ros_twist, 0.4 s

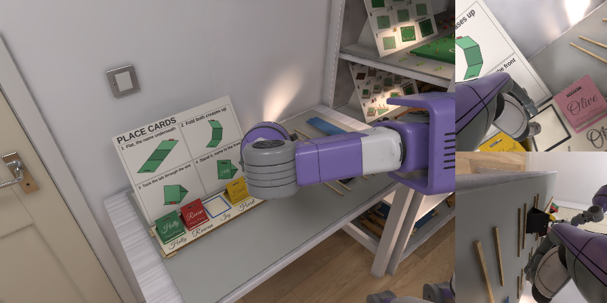R 462 15 872, 75 44 -50, -53 85 -4, 0, tips 22 44 81, 17 47 124, 6 44 74, -10 40 66. L 389 472 880, -1 -1 -100, -91 -42 2, 12, tips 15 -33 124, 21 -60 125, 4 -60 126, -12 -61 121. Base. Camera -381 595 1531, 81 -4 -58, -11 -99 -9

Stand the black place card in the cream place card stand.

right_twist: {linear: {x: 0.000, y: 0.000, z: 0.000}, angular: {x: 0.00, y: 0.00, z: 0.00}}
right_gripper: {position: 0.000}
right_thumb: {thumb_x: 0.000, thumb_y: 0.000, thumb_z: 0.000}
right_index: {index_x: 0.000, index_y: 0.000, index_z: 0.000}
right_middle: {middle_x: 0.000, middle_y: 0.000, middle_z: 0.000}
right_ring: {ring_x: 0.000, ring_y: 0.000, ring_z: 0.000}
left_twist: {linear: {x: -0.007, y: -0.020, z: 0.070}, angular: {x: 0.00, y: 0.00, z: -0.09}}
left_gripper: {position: 0.024}
left_thumb: {thumb_x: 0.000, thumb_y: 0.016, thumb_z: 0.000}
left_index: {index_x: 0.000, index_y: -0.018, index_z: 0.000}
left_middle: {middle_x: 0.000, middle_y: -0.019, middle_z: 0.000}
left_ring: {ring_x: 0.000, ring_y: -0.016, ring_z: 0.000}
cmd_vel: {linear: {x: 0.000, y: 0.000}, angular: {z: 0.000}}
